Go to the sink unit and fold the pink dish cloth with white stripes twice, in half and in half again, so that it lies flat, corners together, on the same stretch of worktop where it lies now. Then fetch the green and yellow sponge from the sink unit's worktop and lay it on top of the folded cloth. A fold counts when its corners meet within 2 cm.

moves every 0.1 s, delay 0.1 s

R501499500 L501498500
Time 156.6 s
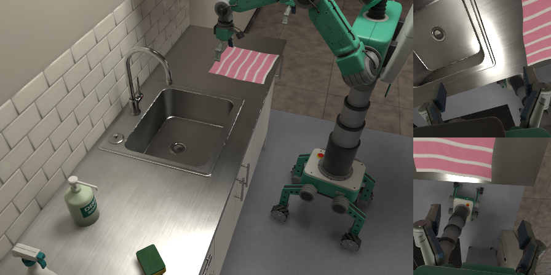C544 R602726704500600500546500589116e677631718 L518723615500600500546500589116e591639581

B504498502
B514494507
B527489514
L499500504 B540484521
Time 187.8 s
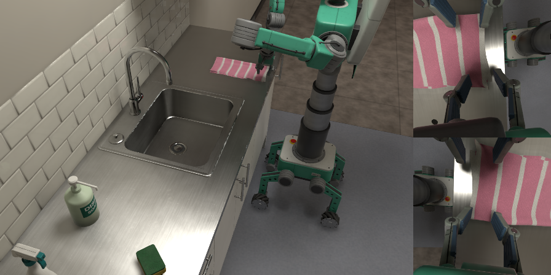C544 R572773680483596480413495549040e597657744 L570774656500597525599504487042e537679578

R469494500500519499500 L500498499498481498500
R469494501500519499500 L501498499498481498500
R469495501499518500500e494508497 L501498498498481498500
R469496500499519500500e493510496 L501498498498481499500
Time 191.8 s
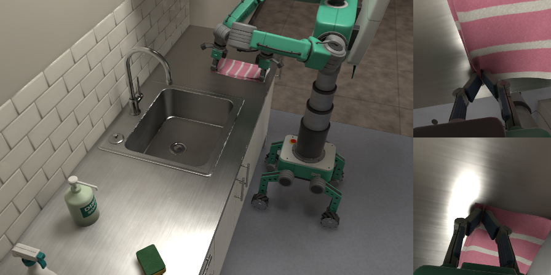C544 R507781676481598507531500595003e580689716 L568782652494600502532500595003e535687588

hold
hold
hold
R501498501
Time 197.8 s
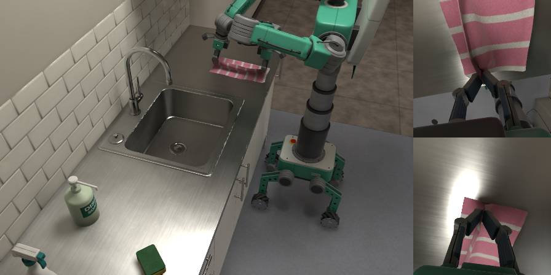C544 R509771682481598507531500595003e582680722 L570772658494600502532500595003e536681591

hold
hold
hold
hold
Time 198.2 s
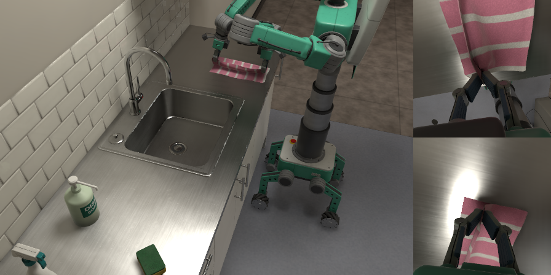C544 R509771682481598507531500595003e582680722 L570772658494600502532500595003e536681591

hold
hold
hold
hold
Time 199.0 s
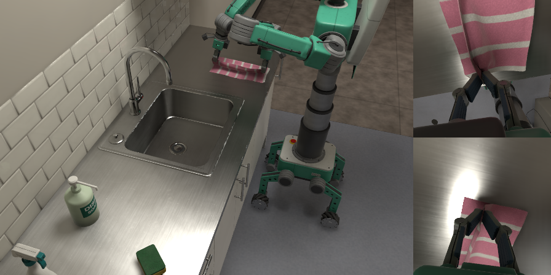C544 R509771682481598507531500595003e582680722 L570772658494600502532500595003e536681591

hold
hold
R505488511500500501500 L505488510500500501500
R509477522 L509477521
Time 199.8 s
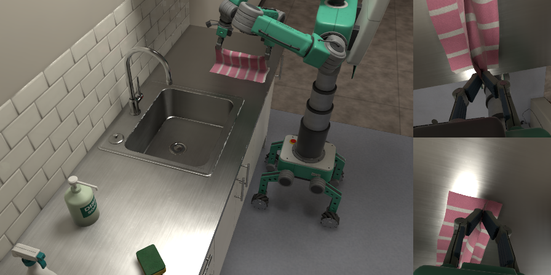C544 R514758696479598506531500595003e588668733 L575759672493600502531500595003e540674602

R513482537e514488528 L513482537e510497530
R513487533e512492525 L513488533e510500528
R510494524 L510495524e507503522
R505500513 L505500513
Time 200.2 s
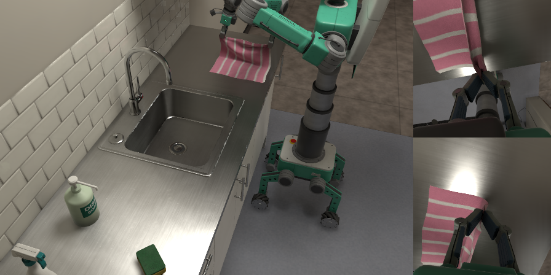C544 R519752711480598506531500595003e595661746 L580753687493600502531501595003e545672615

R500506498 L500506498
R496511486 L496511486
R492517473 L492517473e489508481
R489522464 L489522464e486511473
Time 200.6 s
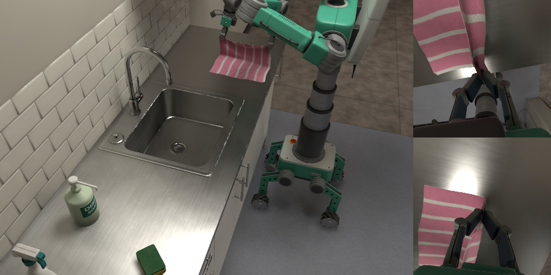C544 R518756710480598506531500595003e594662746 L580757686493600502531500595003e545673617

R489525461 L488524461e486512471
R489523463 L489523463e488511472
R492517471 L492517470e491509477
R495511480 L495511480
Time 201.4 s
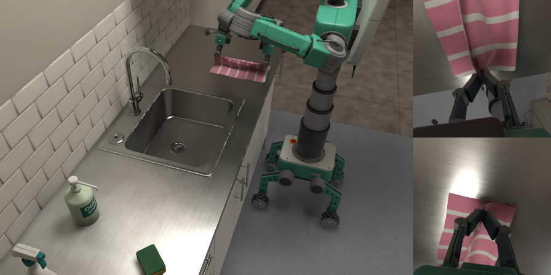C544 R512769690480598507531500595003e585674729 L573770666493600502531500595003e538678600

hold
hold
hold
R498510489 L497510487500501500500
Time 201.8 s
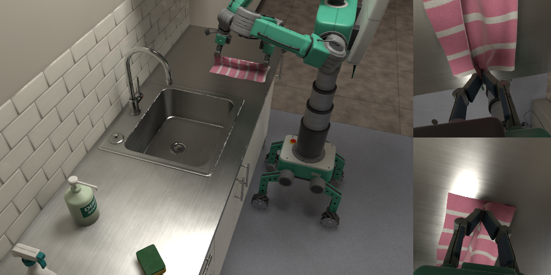C544 R512769690480598507531500595003e585674729 L573770666493600502531500595003e538678601

R494521478 L493521474
R492525473 L492524470e492517475
R492521476 L493521474
R496514485 L496514483
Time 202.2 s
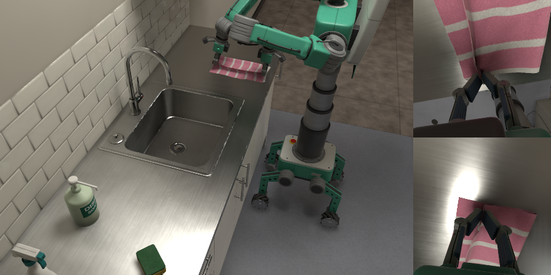C544 R508779680481598507531499595003e581685719 L570780655494600503532499595003e536684591

R500505494500500501513 L499506493500500500512
R502499500 L501500500
R502497502 L502497502
hold
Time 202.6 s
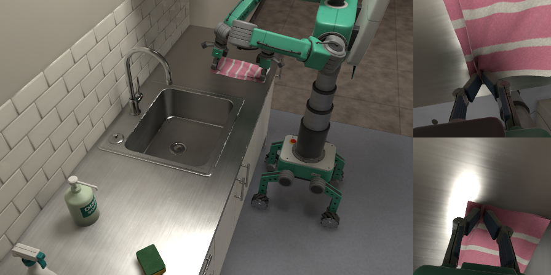C544 R508781678480598507531499595016e581687717 L569781653494600503532499595004e535685590

R502497500 L501497500
R501497498 L501497497
R500497496 L502498494
R499499493 L503500491
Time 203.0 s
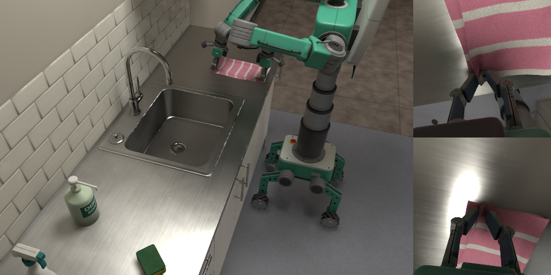C544 R508780678480598507531500595016e581687717 L569781652494600503532499595016e535684588

R498500490 L504501489
R498501489 L504500488
R498500490500500500500 L502500489
R499501494 L501502493
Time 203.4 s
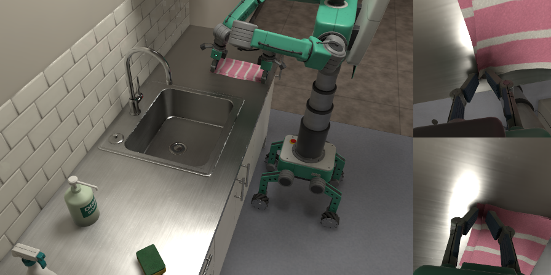C544 R506781674480598507531500595016e580689714 L570781648494600503532499595016e535684586

R500503498e498512499 L501503497
R501502501 L501502500
R501499502
R502493501 L501494501e500500496
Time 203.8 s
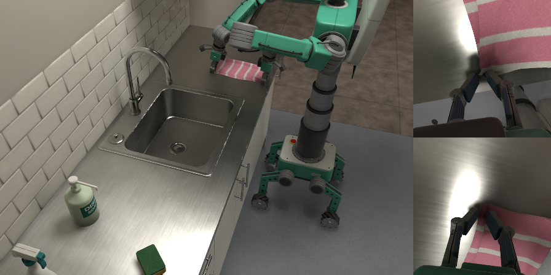C544 R506782672480598507531500595016e580692713 L570782646494600503532499595016e535684584

R502486501 L501487500e502495495
R502488501 L502488501e502494496
R502494501 Le501498498
hold
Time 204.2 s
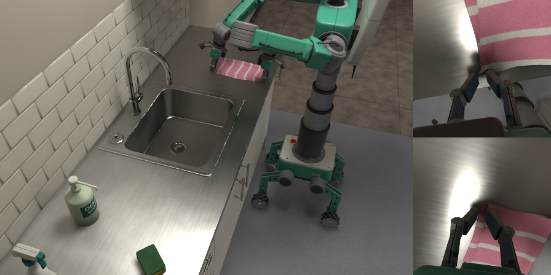C544 R506778672480598507531499595016e580689713 L570779646494600503532499595016e536682583

hold
R501489500 L501496500
R503479500500498500500 L501493500500502501500
R511473501500491501500 L501490500501509501500
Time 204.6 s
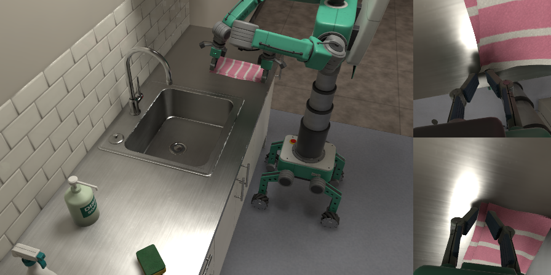C544 R505776672480598507531500595016e580689713 L570778646494600503532499595016e536682583

R521474503500485501500 L502488501501515502500
R529480504500482501500 L502487502502518502500e503493492
R535488504500481501500e508476523 L502487502502519502500e502495489
R537493504501481501500e508480523 L501488501502519502500e503494489
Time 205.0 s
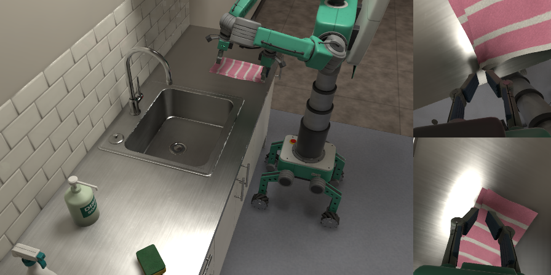C544 R515767673477597502509500600016e584676720 L570774646492599507552498585016e537678580

R538496503501481500520 L501488501501519502520e503493490
R538496504500481500500 L501488503501519502500e503494491
R538496504500482500500 L501488505502518502500
R538496504500482500500 L501489506502518502500
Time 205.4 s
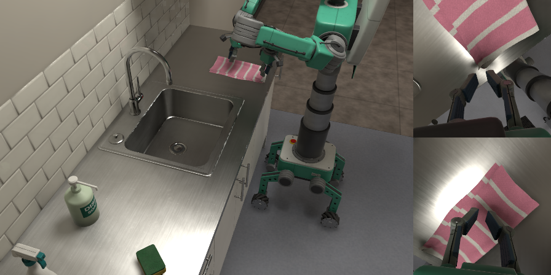C544 R533765675476597496477499597024e590664731 L570768647492599512577498564034e539674576

R538497503501481501500 L502490507502519502500
R538497503501481501500 L501491508502519502500
R538497504500482500500e509491517 L501493509502519502500e500501497
R537496504500482500500e508494519 L501497510502518502500e498504500
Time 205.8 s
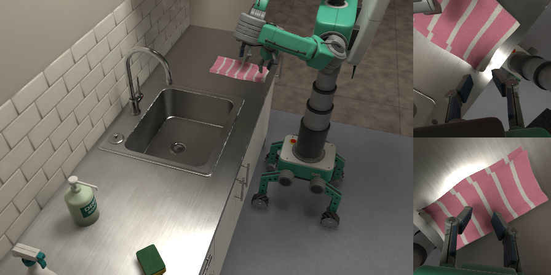C544 R547764676476597491454497589036e594658735 L570765650493598517590499543036e540672575

R537496504501481500500e508494517 L501502510502518502500e497506501
R538497504501481500500 L501506507502519502500e497508500
R539498504500481500500 L502509503502519502500e497509498
R538499503500482501500 L502509501502519502500e497509497
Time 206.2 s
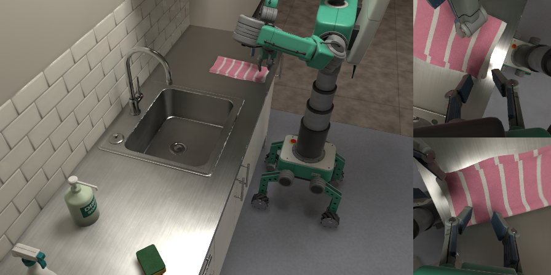C544 R563763677479597486431496572036e598654741 L570767653496598521599501516036e539674575

R536503503500482501500 L502509501502519502500e497509496
R531512503501481500500 L501510501502518502500e497509497
R523520503501481500500 L501510500502518502500e498508497
R513522502500481501500 L501507501502519502500e498506496
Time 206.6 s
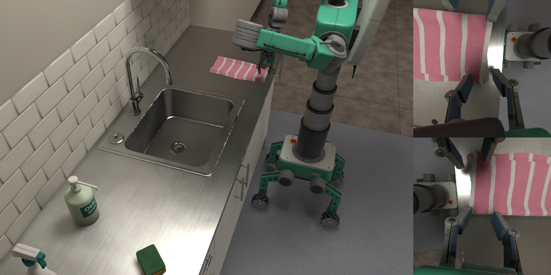C544 R577767678483597481414494550036e601652745 L570772653500597525599503488036e538678574

R506518501500483501500 L501505501502517502500
R502510500500490500500 L501502501501510502500
hold
L502498500500501500500
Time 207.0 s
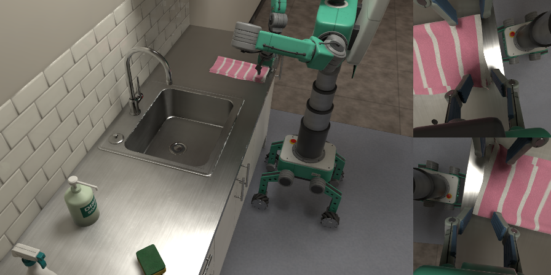C544 R579774678486596478405494532036e597657745 L570774654502596527595506468036e537680573

hold
hold
R501509497500503501500 L498509499500503500500
R501519493500506501500 L495519497500505500500
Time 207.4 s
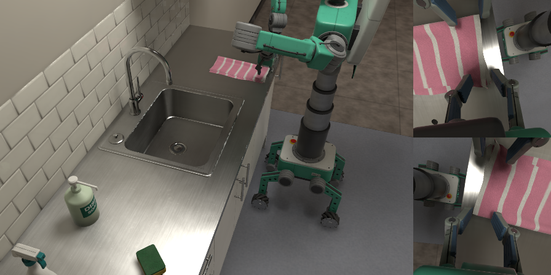C544 R578774678486596478406494533036e597657745 L570774654503596527594506467036e537679573

R501522494 L496522497500504500500
R501519498500502500492 L499519500500501500492
R501511501 L501510502
R499505503500500501481 L499506502500500501490
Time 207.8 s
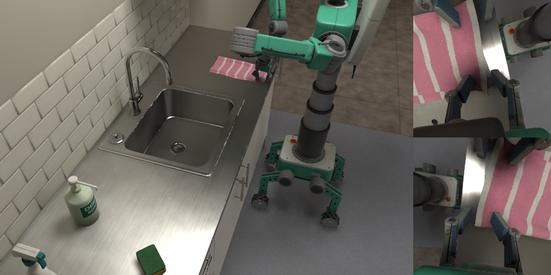C544 R579782676485596478408494538036e591664741 L569782652505596527593506463036e536684574

L497506502500500501490
R497504503500500499490 L496506503500500500490
R497504503500500499490 L495506503500499500490
R496504503500500500493 L494506503500499500490
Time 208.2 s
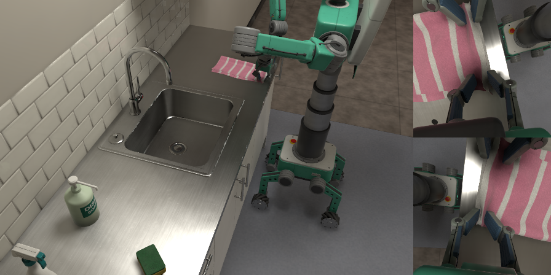C544 R578782676485596478407494537011e591664741 L568782653504596527592506462020e536684574

R496504503500500501494 L496506502500500500490
R496504503 L495506502500500501490
R496504503 L495506502500499501490
L497505502500499501493
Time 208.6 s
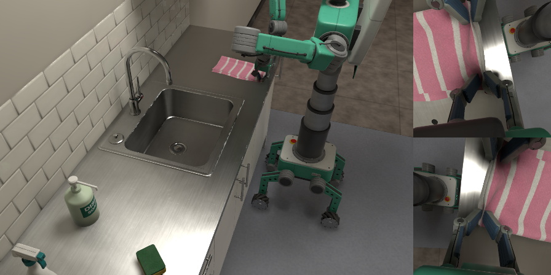C544 R578782676485596478407494537005e592664741 L567782653505596526592506462011e536684574

L498505502500500501493
R498504502501500500490 L498505501500500500493
L498505501500500500494e498508498
R498504502500500500500
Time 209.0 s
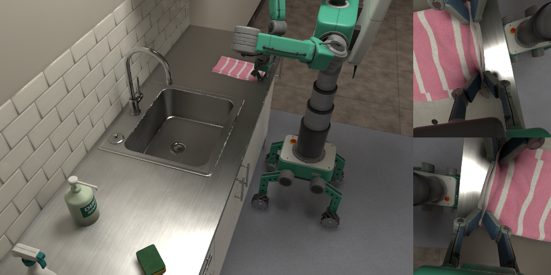C544 R578782677485597479407493537004e592664741 L567782653505596526592506462005e536684575

hold
hold
hold
L499506501500499500490
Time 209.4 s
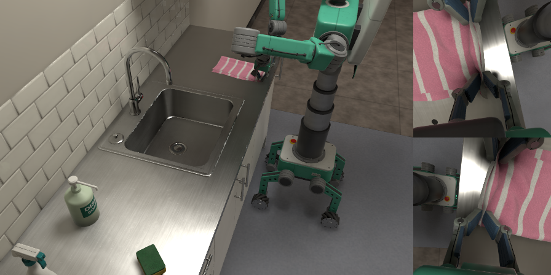C544 R577782677485596479407493537004e591664741 L567782653504596526592506462005e536685574

hold
hold
hold
R495491504500500501500 L496493502500500501500
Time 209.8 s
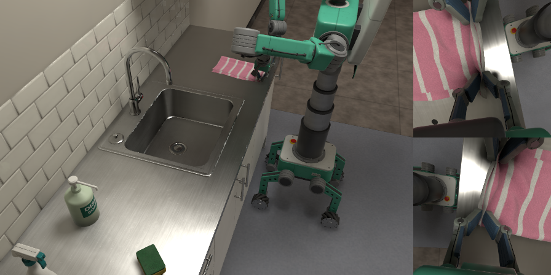C544 R577782677484596479407493537004e591664741 L567782653504596527593507463004e536685574

R489476506501500502500 L491479504
R482463508501499502500e520473509 L483465509501499502500
R476456511501499503500e521479522 L477457511501499503500e510476489
R470456514501499503500e518491531 L471457514501499503500e509481491
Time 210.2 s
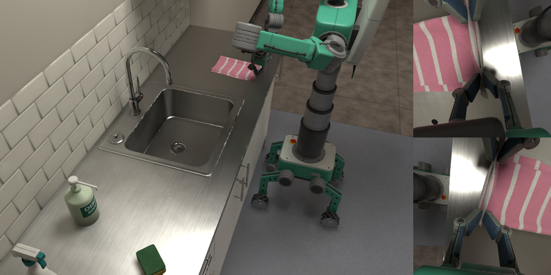C544 R571771679482596480407490537004e597656742 L561772656501596528593509464004e538679572

R464462517501499502500 L465462517e506487495
R458474519501499502500 L459474519500500502500e501496501
R453488521 L455487520501499503500e497505508
R454506520501499503500 L456505519501499503500e492515513
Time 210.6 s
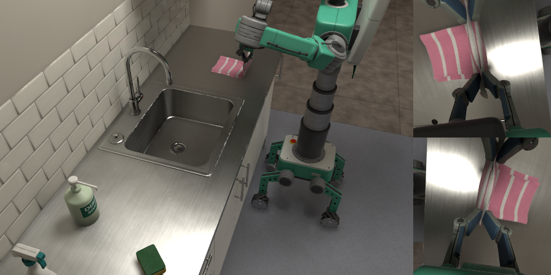C544 R551757688480596481407487535004e602658757 L542758664498596529593513465004e540673571

R458520518501499504500 L459518518501499503500
R468523514501499504500 L469522514502499503500
R479519510 L480518509502499504500
R491509505501500503500 L492509504
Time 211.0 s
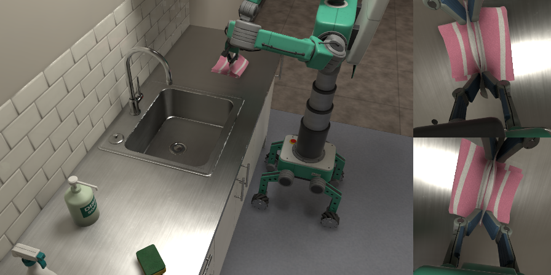C544 R536766694477595481407484534004e596667758 L527767670494595530592517466004e537680577

hold
L502499500
hold
hold
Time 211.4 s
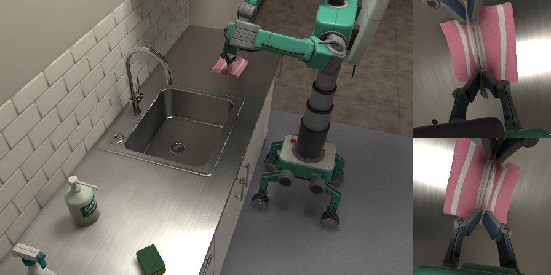C544 R535767695475595482408482534004e596667757 L526767671493595531592518466004e537680577

hold
R501499499
hold
hold
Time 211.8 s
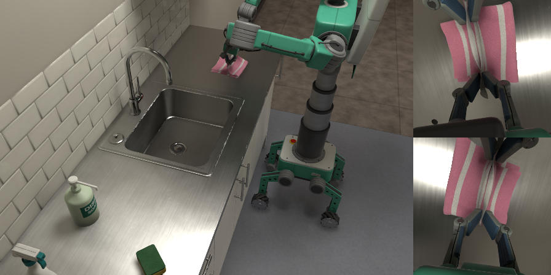C544 R535767695475595482408482534004e596667757 L526767671493595531592518466004e537680577

R501499500
hold
hold
R491499508499501500500 L494498506499501500500
